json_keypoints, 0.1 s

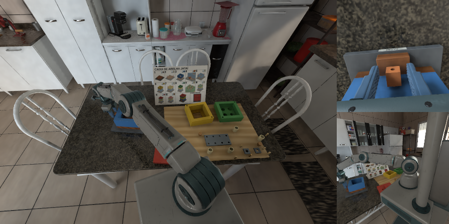R 699 294 83, -2 -5 -100, 91 -41 0, 44. Base. Camera -4 126 838, 60 -21 -77, -32 -95 0
{"arm": {"points": [701.2, 299.8, 203.2, 669.6, 306.8, 83.3, 728.0, 280.9, 83.4]}, "base": [0.0, 0.0, 0.000]}

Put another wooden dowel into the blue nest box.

{"arm": {"points": [702.0, 303.8, 231.0, 670.5, 311.1, 111.1, 728.6, 284.7, 111.2]}}
